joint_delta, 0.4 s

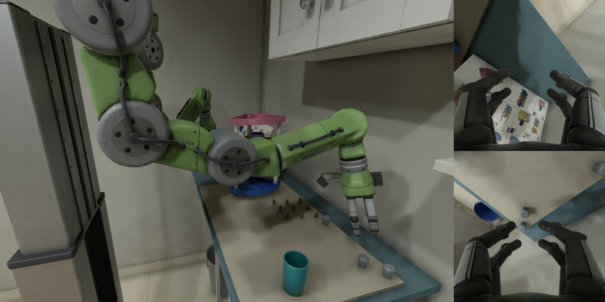R joints -5 5 52 46 131 112 97, 612 -206 130, 20 -20 -96, 65 76 -2, 36, tips 18 -30 146, 18 22 146, -18 23 146, -18 -23 146. L joints 51 -6 38 91 125 144 24, 357 527 168, 16 14 -98, -66 75 0, 66, tips 18 41 147, 18 -41 147, -18 -41 147, -18 41 147. Torso joints 844. Base. Camera 147 -586 478, 25 92 -29, 96 -26 0

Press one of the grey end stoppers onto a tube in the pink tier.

R530544393487550375595502t500502500i500505501m500504501r500495501 L500500500500500500500500t500500500i500500500m500500500r500500500 B500500500
